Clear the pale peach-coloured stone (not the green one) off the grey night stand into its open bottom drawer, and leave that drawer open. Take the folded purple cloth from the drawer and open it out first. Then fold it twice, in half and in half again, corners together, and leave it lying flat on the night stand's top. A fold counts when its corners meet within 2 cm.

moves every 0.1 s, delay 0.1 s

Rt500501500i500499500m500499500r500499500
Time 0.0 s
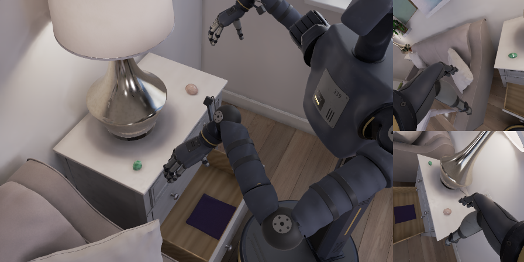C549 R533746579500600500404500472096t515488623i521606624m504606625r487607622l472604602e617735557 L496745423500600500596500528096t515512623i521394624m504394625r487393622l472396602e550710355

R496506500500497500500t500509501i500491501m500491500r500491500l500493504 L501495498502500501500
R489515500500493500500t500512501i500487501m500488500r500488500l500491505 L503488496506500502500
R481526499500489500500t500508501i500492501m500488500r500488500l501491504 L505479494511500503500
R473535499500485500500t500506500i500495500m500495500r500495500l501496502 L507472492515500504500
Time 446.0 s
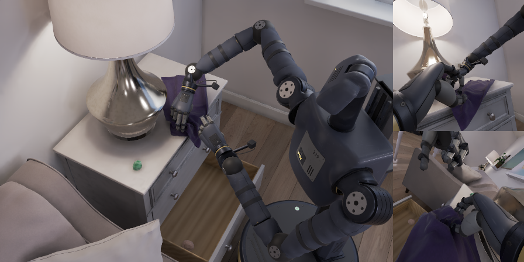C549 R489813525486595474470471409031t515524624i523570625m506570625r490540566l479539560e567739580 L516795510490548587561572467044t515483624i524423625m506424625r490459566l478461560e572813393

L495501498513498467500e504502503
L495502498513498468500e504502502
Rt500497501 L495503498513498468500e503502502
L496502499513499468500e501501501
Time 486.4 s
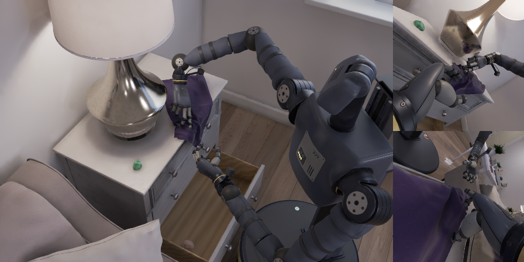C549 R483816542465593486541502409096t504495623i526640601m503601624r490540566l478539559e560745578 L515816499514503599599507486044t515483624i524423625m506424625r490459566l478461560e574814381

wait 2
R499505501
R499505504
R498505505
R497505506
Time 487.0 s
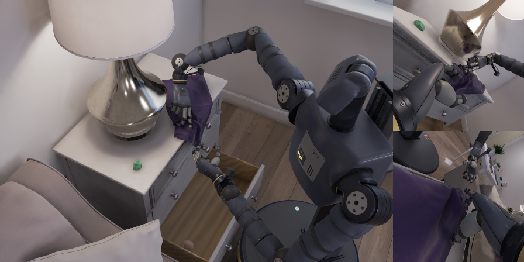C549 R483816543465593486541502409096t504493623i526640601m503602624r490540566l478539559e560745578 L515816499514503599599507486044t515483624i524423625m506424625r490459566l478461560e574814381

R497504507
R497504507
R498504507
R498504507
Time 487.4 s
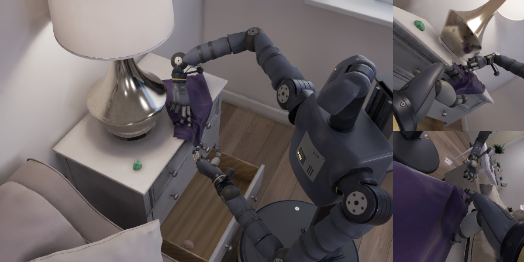C549 R482816545465593486541502409096t504493623i526640601m502606624r490540566l478539559e560746578 L515816499514503599599507486044t515483624i524423625m506424625r490459566l478461560e574814381

R498504506
R499504504
hold
hold
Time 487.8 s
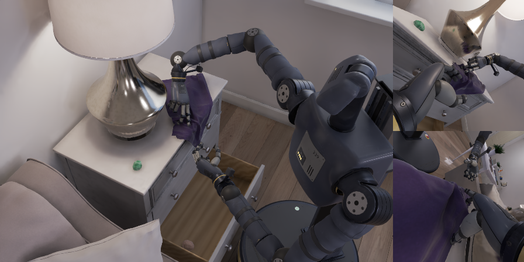C549 R482816546465593486540502409096t504493623i526640601m501606624r490540566l478539559e559747578 L515816499514503599599507486044t515483624i524423625m506424625r490459566l478461560e574814381

hold
R500504501
R501504500
R502504498
R502504497
R502504497
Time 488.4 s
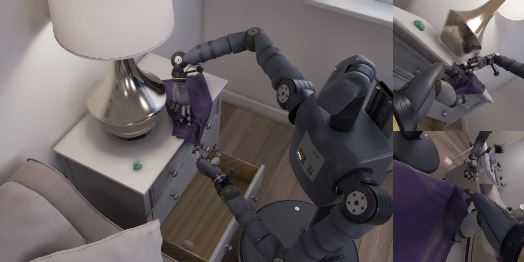C549 R482816546465593486540502408096t504493623i526640601m501603624r490540566l478539559e560746578 L515816499514503599599507486044t515483624i524423625m506424625r490459566l478461560e574814381

R502504497
R503505497
R503504496
R503504496
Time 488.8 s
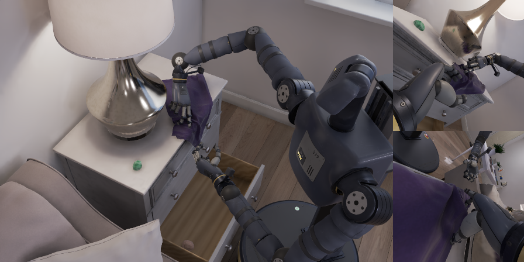C549 R483816544464592487540502408096t504493623i526640601m501598624r490540566l478539559e560745578 L515816499514503599599507486044t515483624i524423625m506424625r490459566l478461560e574814381

R503504496
R503504496
hold
hold
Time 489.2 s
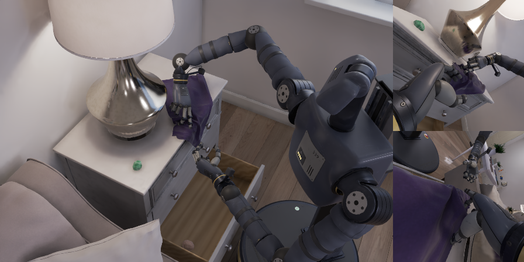C549 R484816543464593487540502408096t504493623i526640601m502595624r490540566l478539559e561744579 L515816499514503599599507486044t515483624i524423625m506424625r490459566l478461560e574814381

hold
R502504499
R502504497
R503503495
R504503495
R504503496
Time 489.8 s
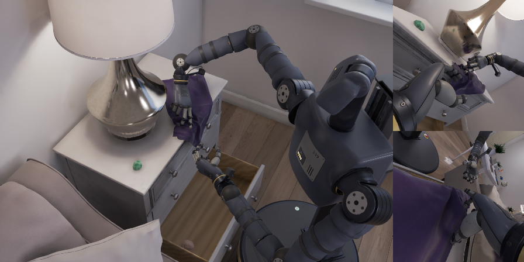C549 R484816542464593487540502408096t504493623i526640601m502595624r490540566l478539559e561743579 L515816499514503599599507486044t515483624i524423625m506424625r490459566l478461560e574814381

R503503495
R503503495
R503503495
R503503496
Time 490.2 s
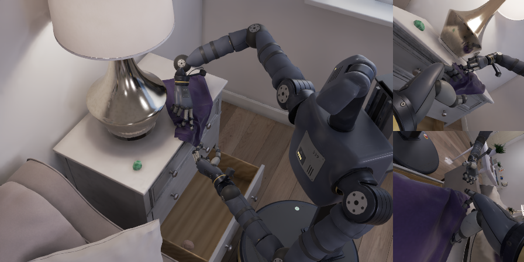C549 R485816540464593487540503408096t504493623i526640601m502595625r490540566l478539559e561742579 L515816499514503599599507486044t515483624i524423625m506424625r490459566l478461560e574814381

R502504498
hold
hold
Ri498489510
Ri498491508
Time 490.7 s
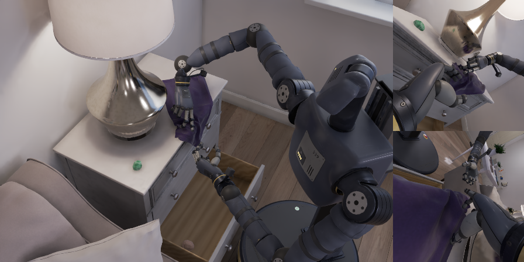C549 R486816539464593487540503408096t504493623i526640601m502595625r490540566l478539559e561741579 L515816499514503599599507486044t515483624i524423625m506424625r490459566l478461560e574814381

Ri498492507
Ri499494505
hold
Ri499493505
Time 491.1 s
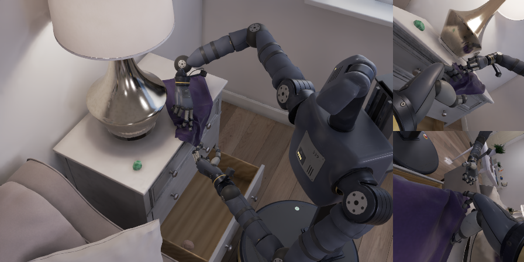C549 R486816539464593487540502408096t504493623i523629611m502595625r490540566l478539559e561741579 L515816499514503599599507486044t515483624i524423625m506424625r490459566l478461560e574814381

Ri499491506
Ri499490506
Ri499491505
hold
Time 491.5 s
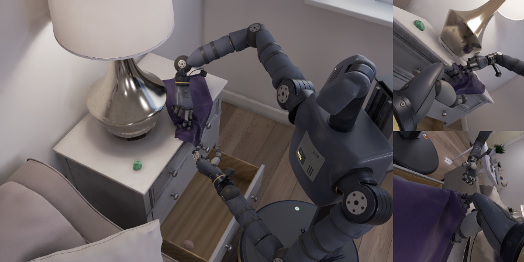C549 R486816539464593487540502408096t504493623i522620618m502595625r490540566l478539559e561741579 L515816499514503599599507486044t515483624i524423625m506424625r490459566l478461560e574814381

hold
hold
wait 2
R500503501
R499504503
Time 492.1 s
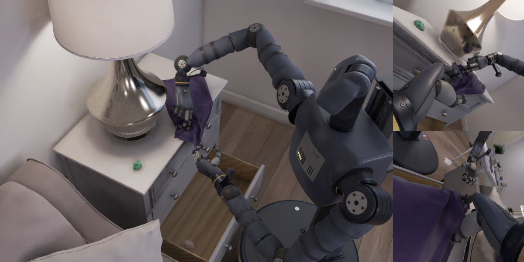C549 R486816539465593487540502408096t505493623i521617619m502597625r490540566l478539559e561742579 L515816499514503599599507486044t515483624i524423625m506424625r490459566l478461560e574814381

R498504505
R497504507
R497504508
R497504508
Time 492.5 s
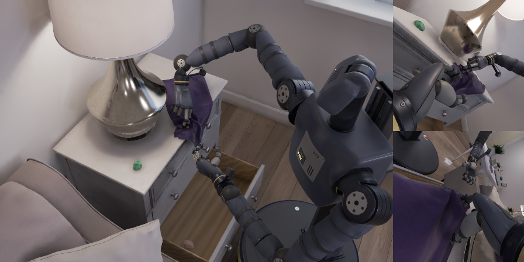C549 R485816541465593486540502408096t505493623i520617619m502602625r490540566l478539559e561742579 L515816499514503599599507486044t515483624i524423625m506424625r490459566l478461560e574814381

R497504507
R496504508
R500501500500500500500
hold
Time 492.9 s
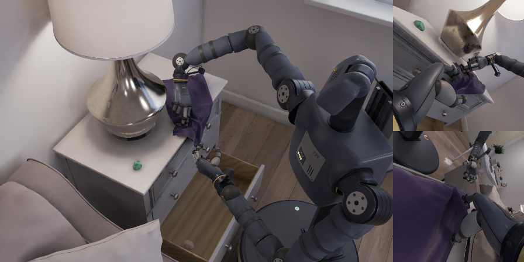C549 R484816543465593486540501408096t504493623i520617619m503601625r490540566l478539559e560744579 L515816499514503599599507486044t515483624i524423625m506424625r490459566l478461560e574814381

R501501499t501500500m501499500
R500501500t502500501
Rt503500501
hold
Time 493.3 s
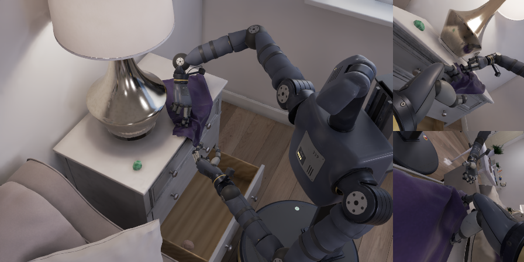C549 R485816543465593486540501408096t506493623i520615620m504599625r490540566l478539559e561743579 L515816499514503599599507486044t515483624i524423625m506424625r490459566l478461560e574814381

R500502500
R500503500t501500500
R500504500
hold
R500504500
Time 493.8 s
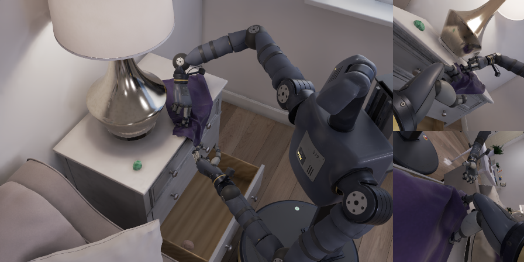C549 R485816543465593485540501408096t508493624i520615620m504599625r490540566l478539559e561743579 L515816499514503599599507486044t515483624i524423625m506424625r490459566l478461560e574814381

R500505500
R499505501
R498504503
R497504505
R496504507
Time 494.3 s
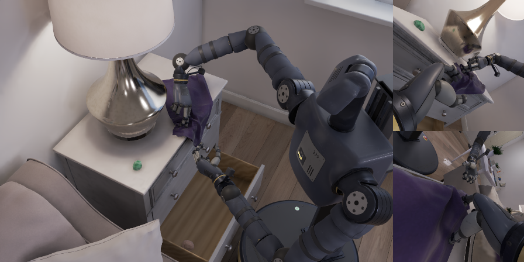C549 R484816543466593485541500409096t508493624i520616620m504601624r490540566l478539559e560744579 L515816499514503599599507486044t515483624i524423625m506424625r490459566l478461560e574814381

R496504507
R496505506
R496504507
R496504507
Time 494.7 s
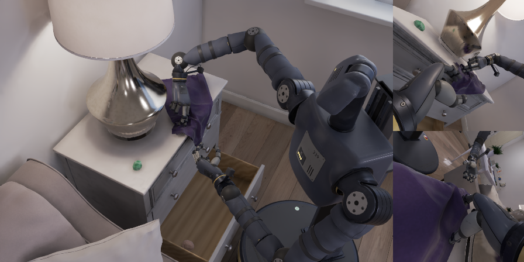C549 R483816545465593485541500409096t508493624i520616619m503602624r490540566l478539559e560746578 L515816499514503599599507486044t515483624i524423625m506424625r490459566l478461560e574814381

R496505507
R496505506
R496504506
R496504507
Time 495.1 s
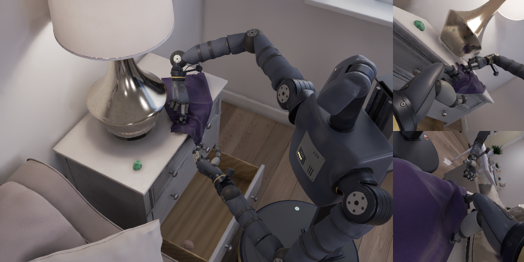C549 R482816547465593485541500409096t508493624i520617619m503602624r490540566l478539559e559748578 L515816499514503599599507486044t515483624i524423625m506424625r490459566l478461560e574814381

R497504507
R497504507
R497504505
hold
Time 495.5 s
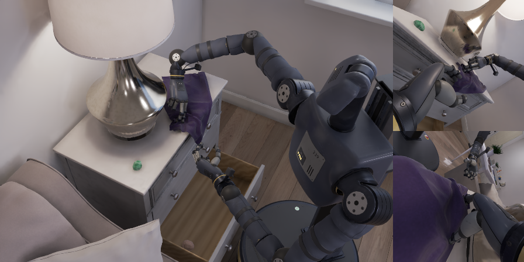C549 R480816550465593485540500408096t508493624i520616619m503602624r490540566l478539559e558749578 L515816499514503599599507486044t515483624i524423625m506424625r490459566l478461560e574814381

hold
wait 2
R499503502
R500498502
R502492502501501500500
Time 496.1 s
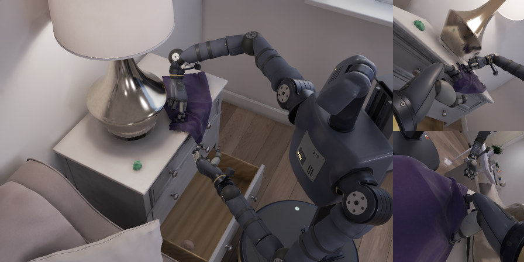C549 R480816550465593485540500409096t508493624i520616620m503601624r490540566l478539559e558750578 L515816499514503599599507486044t515483624i524423625m506424625r490459566l478461560e574814381

R507485501501505499500i501498501
R513481500500508498500
R512484499500509499500
R506492499
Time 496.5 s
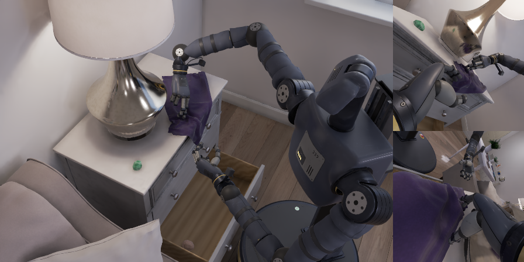C549 R484810551466593489533500405096t508493624i522613621m504600625r490540566l478539559e562741579 L515816499514503599599507486044t515483624i524423625m506424625r490459566l478461560e574814381

R501499500
hold
R500500500
hold
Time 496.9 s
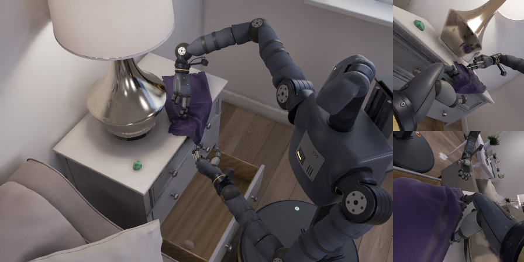C549 R484809551466593490530500405096t508493624i522613621m504600625r490540566l478539559e563736579 L515816499514503599599507486044t515483624i524423625m506424625r490459566l478461560e574814381

hold
hold
hold
R505493498499506499500
R510487496497512497500
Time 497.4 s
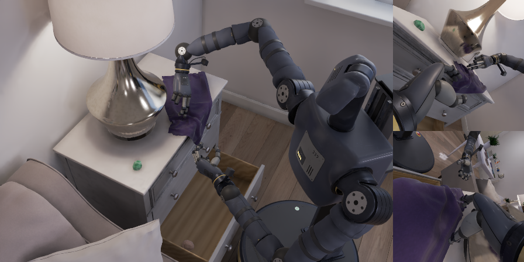C549 R485808551466593490529500404096t508493624i522613621m504600625r490540566l478539559e563736579 L515816499514503599599507486044t515483624i524423625m506424625r490459566l478461560e574814381

R510489493497516496500
R507496491498519496500
R505499491499521496500
R505499491499521496500
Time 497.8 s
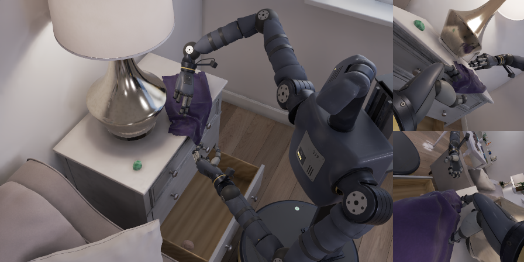C549 R489805548469595495503496400096t508493624i522613621m504600625r490540566l478539559e568725578 L515816499514503599599507486044t515483624i524423625m506424625r490459566l478461560e574814381

R505499490498521496500
R505499490498521496500
R505499490498521495500
R505499490498521496500
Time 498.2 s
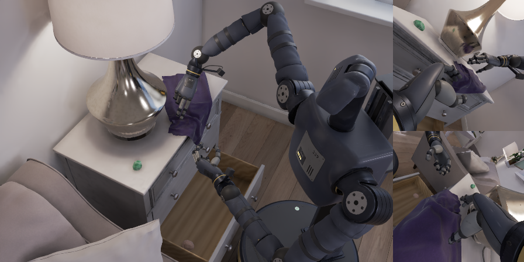C549 R491805544475597502470494405096t508493624i522613621m504600625r490540566l478539559e572716576 L515816499514503599599507486044t515483624i524423625m506424625r490459566l478461560e574814381

R505499490499521496500
R505499491499521496500
R505498491498521496500
R505499491498521496500
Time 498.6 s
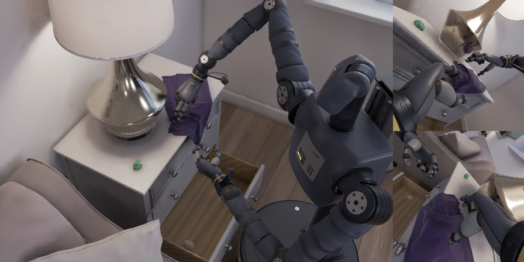C549 R493804540483598507440495420096t508493624i522613621m504600625r490540566l478539559e572707572 L515816499514503599599507486044t515483624i524423625m506424625r490459566l478461560e574814381

R504499491499521496500
R504499491499521495500
R505499490499521495500
R505499491499521496500
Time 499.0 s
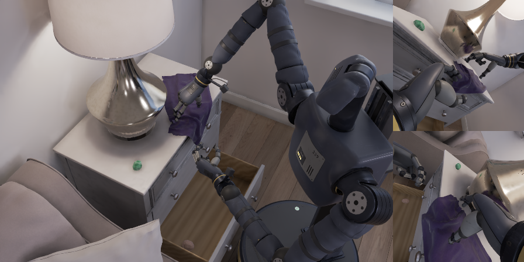C549 R496804536493599508417499444096t508493624i522613621m504600625r490540566l478539559e568698565 L515816499514503599599507486044t515483624i524423625m506424625r490459566l478461560e574814381

R505499491498521496500
R504499491498520496500
R503499493499517497500
R503499495500513497500
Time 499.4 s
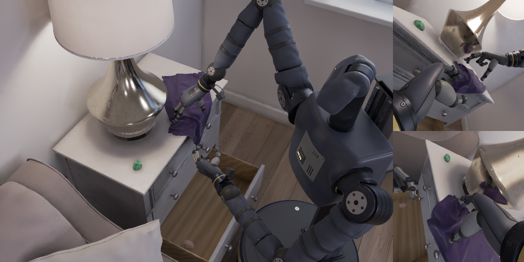C549 R498804532502600507404503472096t508493624i522613621m504600625r490540566l478539559e562690556 L515816499514503599599507486044t515483624i524423625m506424625r490459566l478461560e574814381

R502499497500507498500
hold
hold
hold
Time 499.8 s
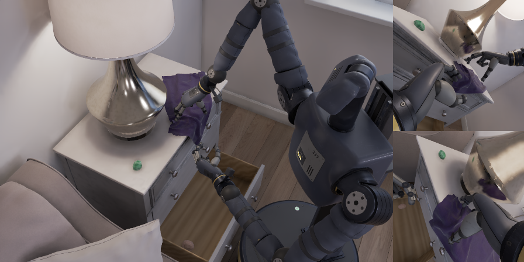C549 R499803531504600506402506481096t508493624i522613621m504600625r490540566l478539559e559687551 L515816499514503599599507486044t515483624i524423625m506424625r490459566l478461560e574814381

Rt499489496i500492503
Rt498484494i500488505
Ri501486505
Ri501486504
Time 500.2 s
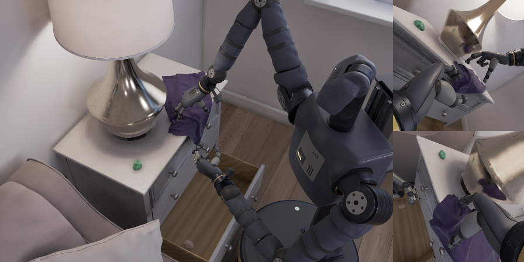C549 R499803531504600506402506481096t507481619i522604625m504600625r490540566l478539559e559687552 L515816499514503599599507486044t515483624i524423625m506424625r490459566l478461560e574814381

Ri500485503
Ri499485502
Ri499488501
Ri500490500
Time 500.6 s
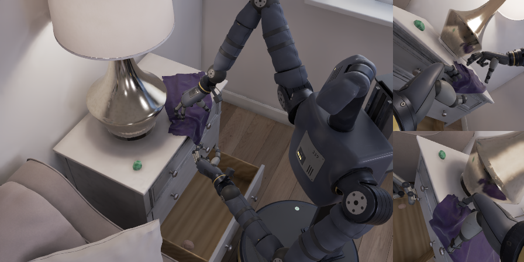C549 R499804531504600506402505481096t506478618i522585629m504600625r490540566l478539559e559687552 L515816499514503599599507486044t515483624i524423625m506424625r490459566l478461560e574814381

Ri500493500
Ri500494500
Ri500495499
hold
